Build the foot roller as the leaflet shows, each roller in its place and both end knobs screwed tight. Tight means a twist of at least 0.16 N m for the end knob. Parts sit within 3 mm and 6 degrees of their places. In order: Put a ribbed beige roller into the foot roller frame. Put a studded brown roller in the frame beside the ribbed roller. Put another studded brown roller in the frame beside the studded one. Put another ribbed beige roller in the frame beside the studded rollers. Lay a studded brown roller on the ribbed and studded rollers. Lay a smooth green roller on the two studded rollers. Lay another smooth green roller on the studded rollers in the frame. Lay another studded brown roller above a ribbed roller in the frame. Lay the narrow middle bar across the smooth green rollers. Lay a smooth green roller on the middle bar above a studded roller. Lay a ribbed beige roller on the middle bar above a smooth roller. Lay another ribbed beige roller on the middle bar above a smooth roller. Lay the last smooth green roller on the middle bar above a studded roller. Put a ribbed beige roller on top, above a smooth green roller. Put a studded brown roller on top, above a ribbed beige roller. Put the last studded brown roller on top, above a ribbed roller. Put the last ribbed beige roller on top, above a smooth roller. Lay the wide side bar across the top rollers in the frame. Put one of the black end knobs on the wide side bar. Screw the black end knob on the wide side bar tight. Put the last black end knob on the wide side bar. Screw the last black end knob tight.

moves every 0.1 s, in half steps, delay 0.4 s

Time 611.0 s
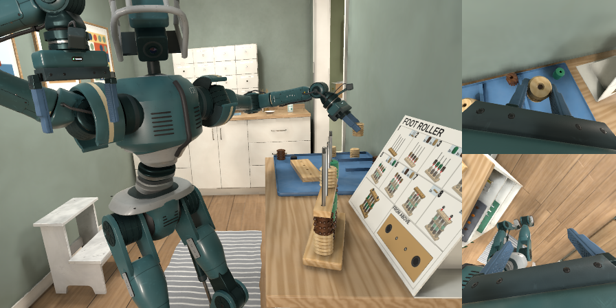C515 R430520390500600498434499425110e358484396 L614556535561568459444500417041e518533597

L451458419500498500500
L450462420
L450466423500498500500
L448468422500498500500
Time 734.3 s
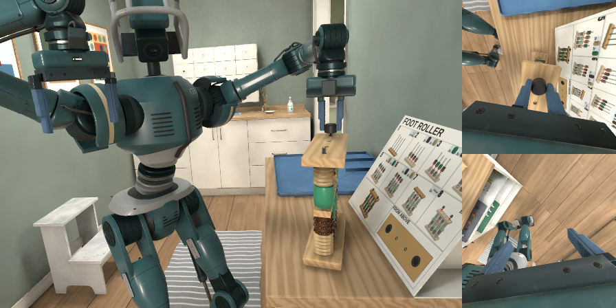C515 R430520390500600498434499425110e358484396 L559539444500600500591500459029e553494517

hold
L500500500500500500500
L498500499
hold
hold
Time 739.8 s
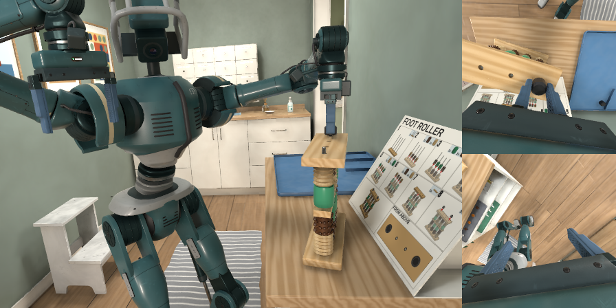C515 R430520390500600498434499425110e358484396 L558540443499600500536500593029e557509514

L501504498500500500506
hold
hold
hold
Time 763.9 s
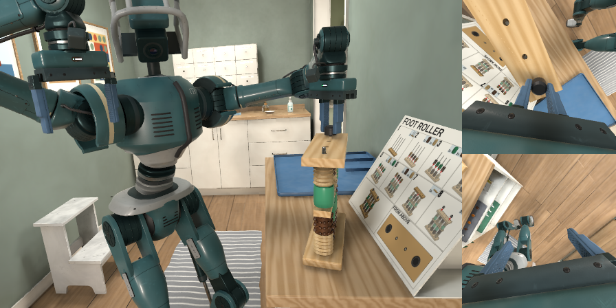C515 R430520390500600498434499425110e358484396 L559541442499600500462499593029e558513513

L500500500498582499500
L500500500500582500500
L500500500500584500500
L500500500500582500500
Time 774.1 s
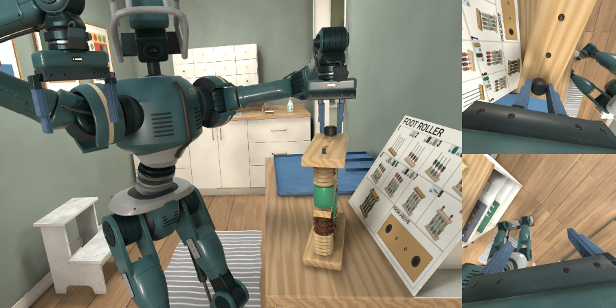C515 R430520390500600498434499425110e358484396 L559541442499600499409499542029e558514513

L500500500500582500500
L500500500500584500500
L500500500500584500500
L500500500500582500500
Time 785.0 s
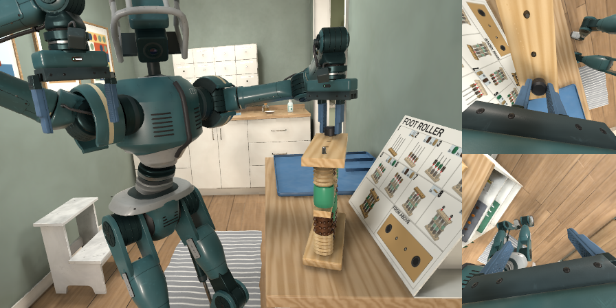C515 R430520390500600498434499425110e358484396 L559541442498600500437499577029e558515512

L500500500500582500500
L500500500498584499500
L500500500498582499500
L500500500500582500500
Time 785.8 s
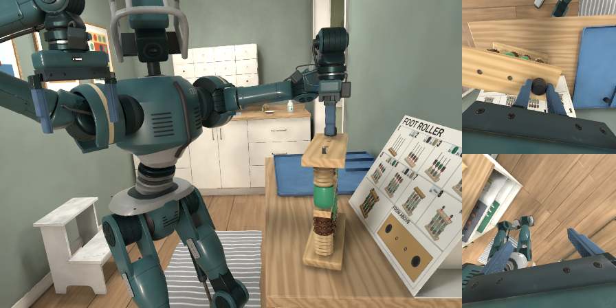C515 R430520390500600498434499425110e358484396 L558541443499600501542500591029e558516512

hold
hold
L500500500500500500516
hold
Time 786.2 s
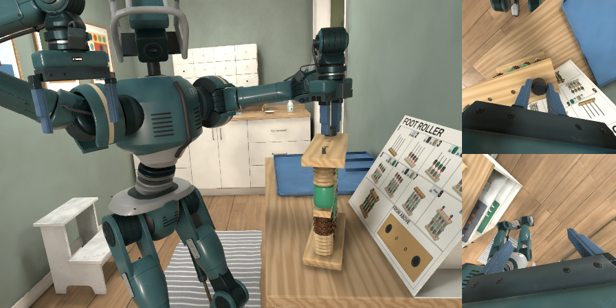C515 R430520390500600498434499425110e358484396 L558541443500600501583500555029e558516512

hold
hold
hold
hold
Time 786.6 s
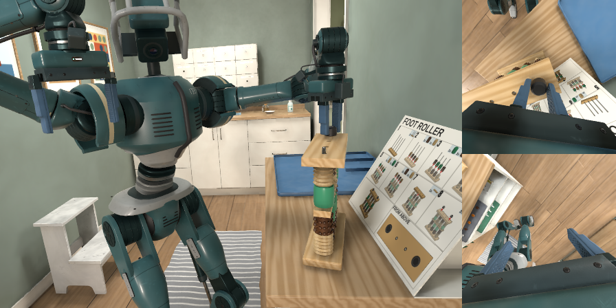C515 R430520390500600498434499425110e358484396 L558541443500600501584500555042e558516512

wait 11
L500500500500490500500
L500500500500466500500
L500500500500446500500
L500500500500438500500
L500500500500436500500
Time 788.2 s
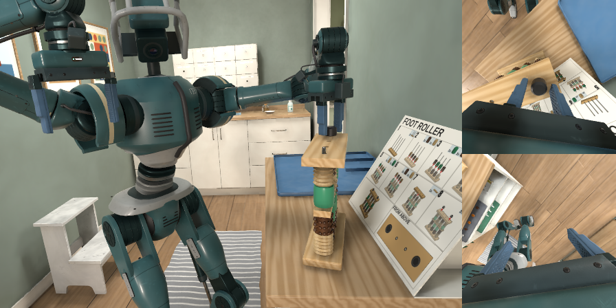C515 R430520390500600498434499425110e358484396 L558541443500600501582500557045e558516512

L500500500500436500500
L500500500500436500500
L500500500500436500500
L500500500500436500500
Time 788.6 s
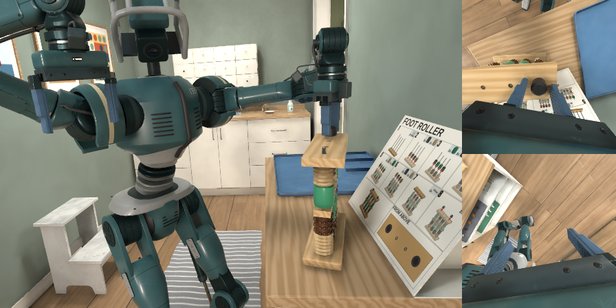C515 R430520390500600498434499425110e358484396 L558541443500600501557499582045e558516512

L500500500500436500500
L500500500499436502500
L500500500499436502500
L500500500500436500500
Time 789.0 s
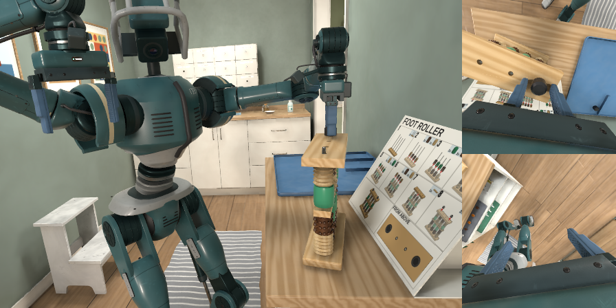C515 R430520390500600498434499425110e358484396 L558541443499600501508499600045e558516512

L498500499500436500500
L498500499500436500500
L500500500500438500500
L500500500500438500500
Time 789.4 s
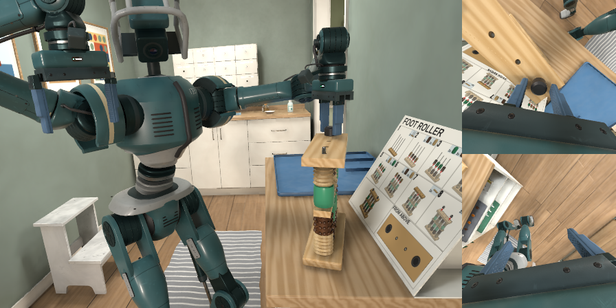C515 R430520390500600498434499425110e358484396 L559541442498600500467500595045e558516512

L500500500500436500500
L500500500500436500500
L500500500500436500500
L500500500500436500500
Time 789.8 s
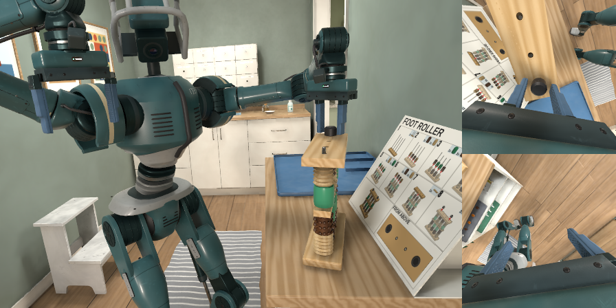C515 R430520390500600498434499425110e358484396 L559541442499600499425500566045e558516512

L500500500500436500500
L500500500500436500500
L500500500500436500500
L500500500500436500500
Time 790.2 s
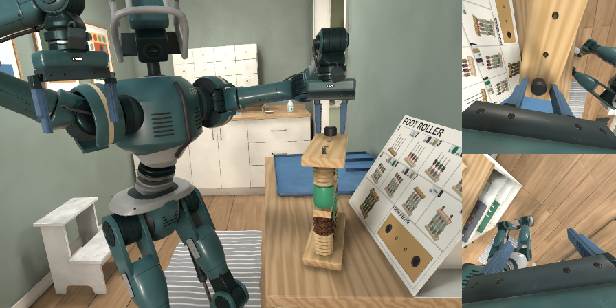C515 R430520390500600498434499425110e358484396 L559541442499600499403499525045e558516512

L500500500500436500500
L500500500500436500500
L500500500500444500500
L502500501500468500500
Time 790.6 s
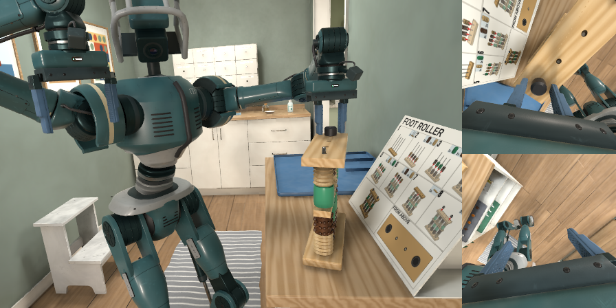C515 R430520390500600498434499425110e358484396 L559541442500600498401499485045e558516513

hold
hold
hold
hold
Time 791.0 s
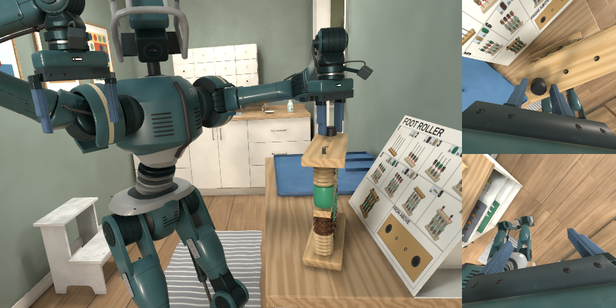C515 R430520390500600498434499425110e358484396 L560541443500600498416499445045e558515513

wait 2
L500500497500500500496
hold
L500500500
L500500500500500500496
hold
L500500500500500500496
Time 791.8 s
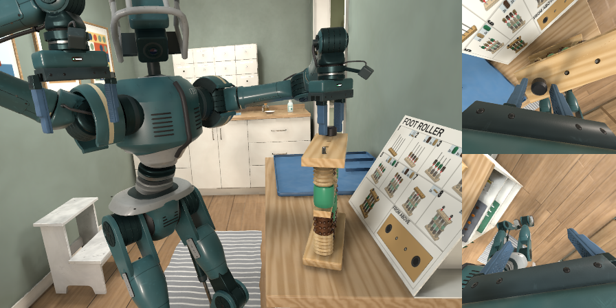C515 R430520390500600498434499425110e358484396 L560541442500600498416499445041e558515513

hold
L500500500500500500496
L500500500
L500500500500500500496
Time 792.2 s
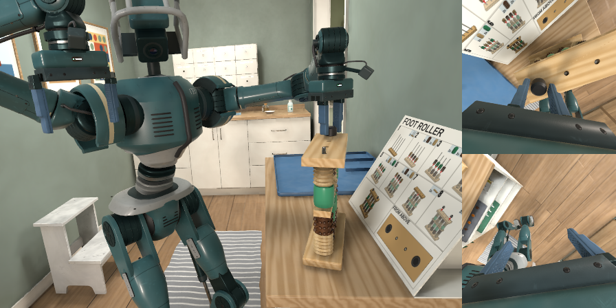C515 R430520390500600498434499425110e358484396 L560541442500600498417499445034e558515513

hold
hold
hold
hold
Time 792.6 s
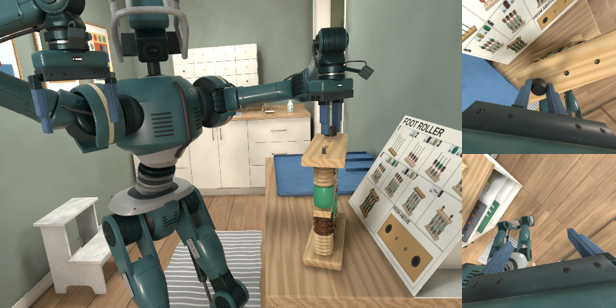C515 R430520390500600498434499425110e358484396 L560541443500600498417499445030e558515513

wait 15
L500500500500512500500
L500500500500544500500
L500500500500570500500
L500500500500580500500
L500500500500582500500
L500500500500584500500
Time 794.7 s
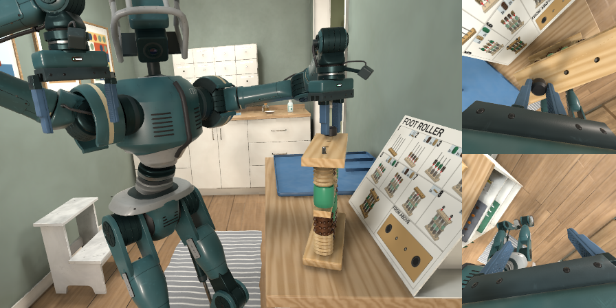C515 R430520390500600498434499425110e358484396 L560541442500600498410499457029e558515513

L500500500500584500500
L500500500500582500500
L500500500500582500500
L500500500500582500500
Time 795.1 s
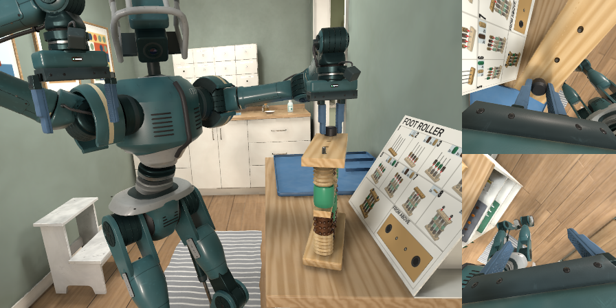C515 R430520390500600498434499425110e358484396 L559541442499600499401499514029e558516512

L500500500500584500500
L500500500500582500500
L500500500500584500500
L500500500500582500500
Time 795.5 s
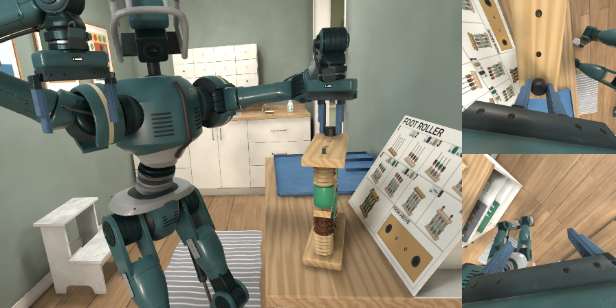C515 R430520390500600498434499425110e358484396 L559541442499600499421499562029e558516512

L500500500500582500500
L500500500500582500500
L500500500500584500500
L500500500498584499500
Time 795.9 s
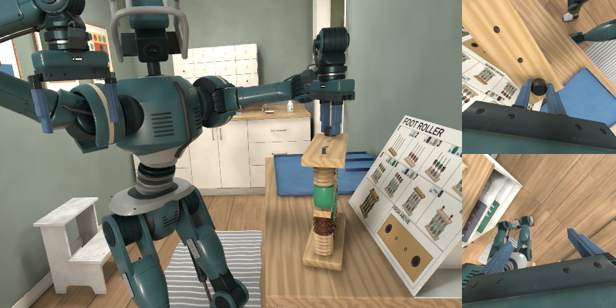C515 R430520390500600498434499425110e358484396 L558541442498600500477499597029e558516512

L500500500498582499500
L500500500500582500500
L500500500500582500500
L500500500500570500500
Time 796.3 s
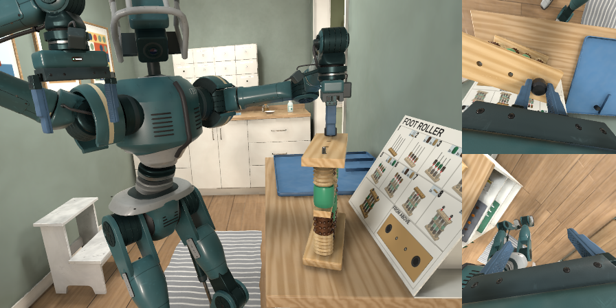C515 R430520390500600498434499425110e358484396 L558541443499600501536500593029e558516512

L500500500500540500500
L500500500500514500500
hold
hold
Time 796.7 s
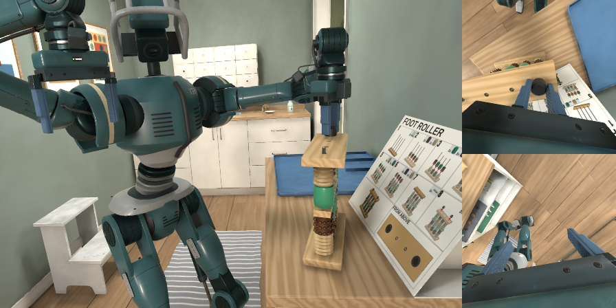C515 R430520390500600498434499425110e358484396 L558541443500600501580500560029e558517512

L500500500500500500516
hold
hold
hold
hold
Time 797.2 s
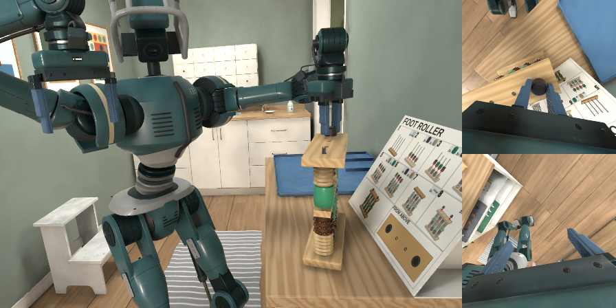C515 R430520390500600498434499425110e358484396 L558541443500600501584499555029e558517512

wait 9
L500500500500500500496
hold
hold
L500500500500500500496
hold
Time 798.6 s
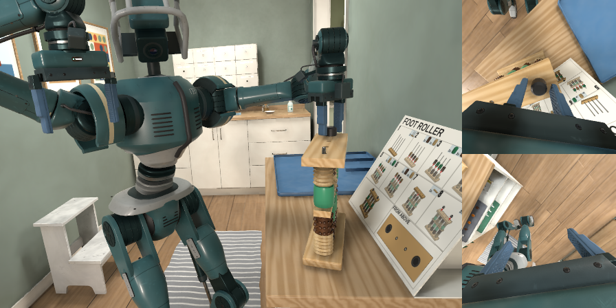C515 R430520390500600498434499425110e358484396 L558541443500600501584499555045e558517512

L500500500500500500496
hold
L500500500500500500496
hold
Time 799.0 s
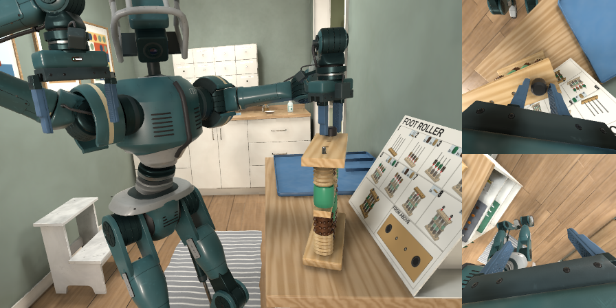C515 R430520390500600498434499425110e358484396 L558541443500600501584499555037e558517512

L500500500500500500496
hold
hold
hold
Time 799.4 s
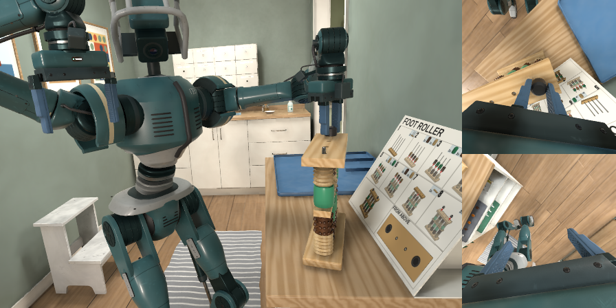C515 R430520390500600498434499425110e358484396 L558541443500600501584499555030e558517512

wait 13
L500500500500500500516
hold
hold
hold
hold
hold
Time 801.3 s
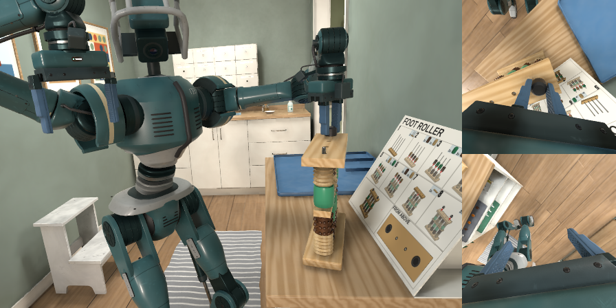C515 R430520390500600498434499425110e358484396 L558541443500600501584499555035e558517512

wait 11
L500500500500490500500
L500500500500466500500
L500500500500446500500
L500500500500438500500
L500500500500436500500
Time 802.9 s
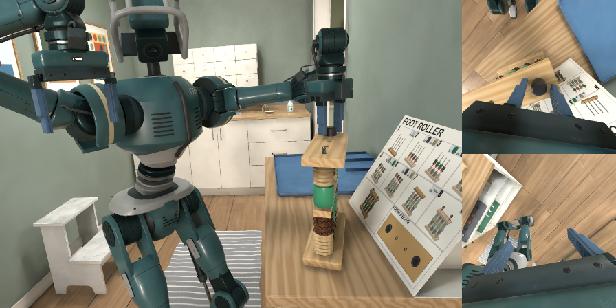C515 R430520390500600498434499425110e358484396 L558541443500600501583499555045e558517512

L500500500500436500500
L500500500500436500500
L500500500500436500500
L500500500500436500500
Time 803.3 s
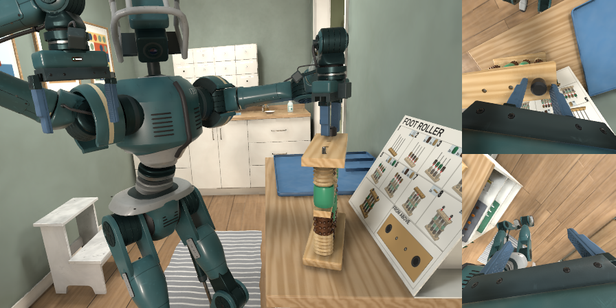C515 R430520390500600498434499425110e358484396 L558541443500600501557499582045e558517512

L500500500498436499500
L500500500498436499500
L500500500500436500500
L500500500500436500500
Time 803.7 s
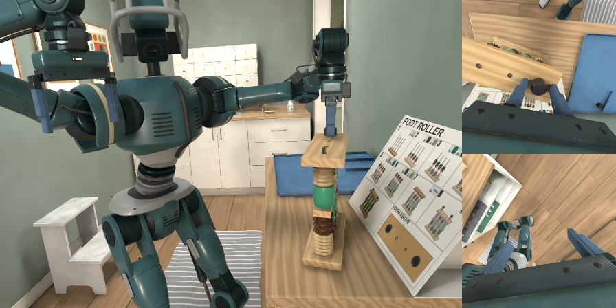C515 R430520390500600498434499425110e358484396 L558541443499600501520499598045e558516512

L500500500500436500500
L500500500500436500500
L500500500500434500500
L500500500500436500500
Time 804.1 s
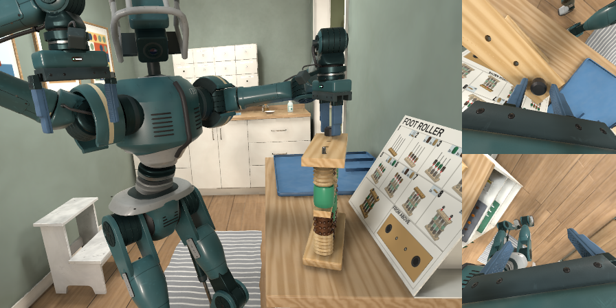C515 R430520390500600498434499425110e358484396 L558541442499600500468500595045e558516512

L500500500500436500500
L500500500500436500500
L500500500500438500500
L498500499501436498500
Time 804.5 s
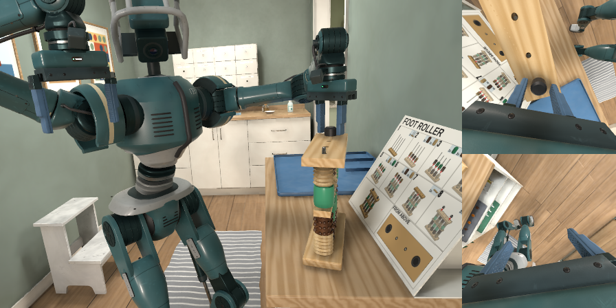C515 R430520390500600498434499425110e358484396 L559541442500600500429500570045e558516512

L500500500501436498500
L500500500500436500500
L500500503500436500500
L499500502500436500500
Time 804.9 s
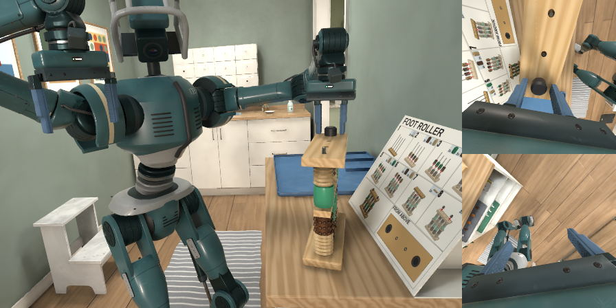C515 R430520390500600498434499425110e358484396 L559541442500600500407500537045e558516512

L500500500500436500500
L501500498498436499500
L500500500498446499500
L500500500500470500500
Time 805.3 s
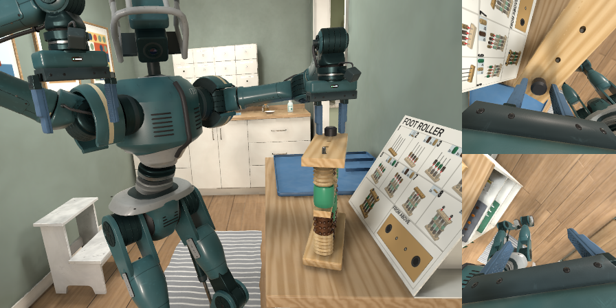C515 R430520390500600498434499425110e358484396 L559541443500600500401500485045e558516512

hold
hold
hold
hold
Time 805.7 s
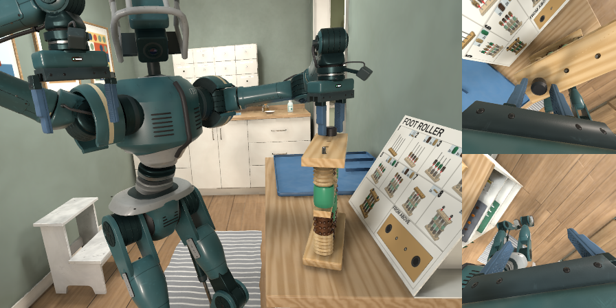C515 R430520390500600498434499425110e358484396 L560541443501600500414500449045e558516512

hold
L498500499
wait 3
L500500500500500500496
hold
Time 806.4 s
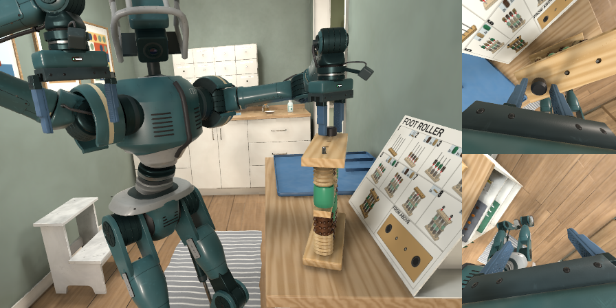C515 R430520390500600498434499425110e358484396 L559541443500600500416500445045e558516512

hold
L500500500500500500496
hold
L500500500500500500496
hold
L500500500500500500496
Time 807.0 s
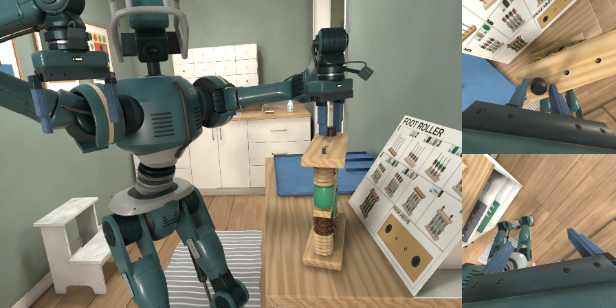C515 R430520390500600498434499425110e358484396 L559541443500600500416500445038e558516512

hold
L500500500500500500496
hold
hold
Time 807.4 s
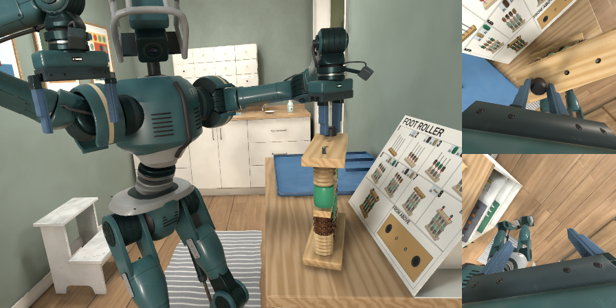C515 R430520390500600498434499425110e358484396 L560541443500600500416500445030e558516512

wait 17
L500500500500504500500
L500500500500516500500
L500500500500528500500
L500500500500532500500
L500500500500532500500
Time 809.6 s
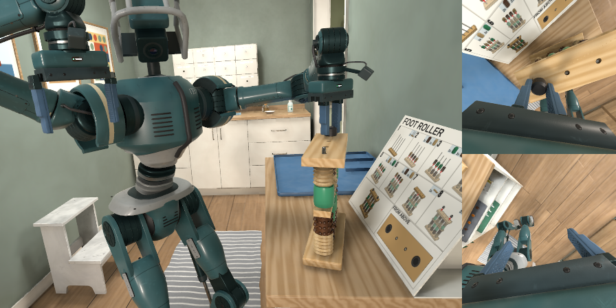C515 R430520390500600498434499425110e358484396 L560541443500600500416500445029e558516512

L500500500500532500500
L498500499500532500500
L498500499500532500500
L498500499500532500500
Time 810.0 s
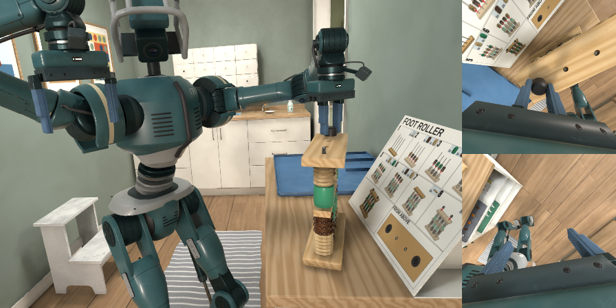C515 R430520390500600498434499425110e358484396 L560541443500600500407500462029e558516512

L500500500500532500500
L500500500500532500500
L500500500500532500500
L500500500500532500500
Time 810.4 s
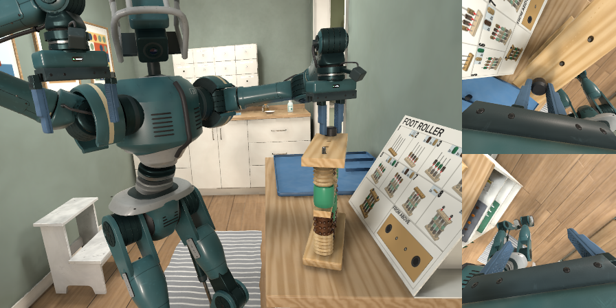C515 R430520390500600498434499425110e358484396 L559541442500600500401500485029e558516512

L500500500500532500500
L498500499500532500500
L498500499500532500500
L498500499500532500500
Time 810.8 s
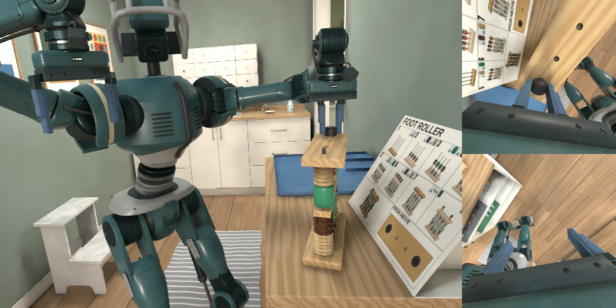C515 R430520390500600498434499425110e358484396 L559541442500600500400500508029e558516512

L500500500500532500500
L500500500500526500500
L500500500500514500500
hold
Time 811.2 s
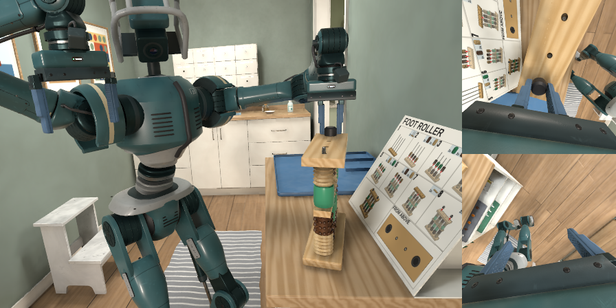C515 R430520390500600498434499425110e358484396 L559541442500600500404500528029e558516512

hold
L500500500500512500500
L500500500502540501500
L500500500502566501500
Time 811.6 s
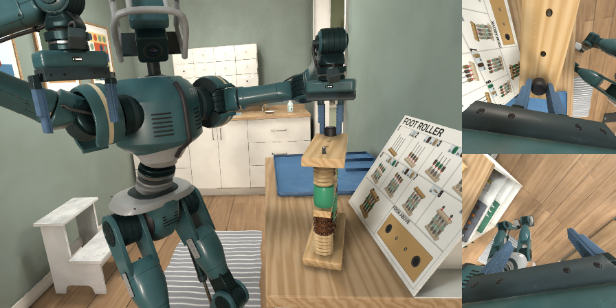C515 R430520390500600498434499425110e358484396 L559541442500600500411500545029e558516512

L500500500500576500500
L500500500500576500500
L500500500502576501500
L500500500502578501500
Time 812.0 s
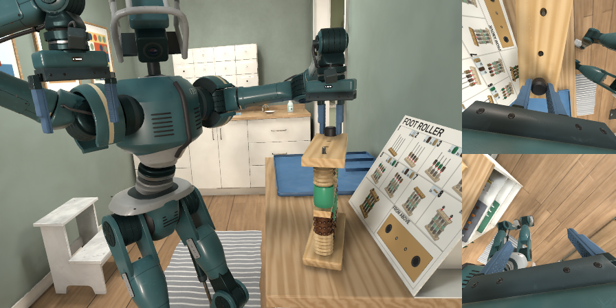C515 R430520390500600498434499425110e358484396 L559541442500600500421500561029e558516512

L499500502500576500500
L499500502502576501500
L500500500502576501500
L500500500502578501500
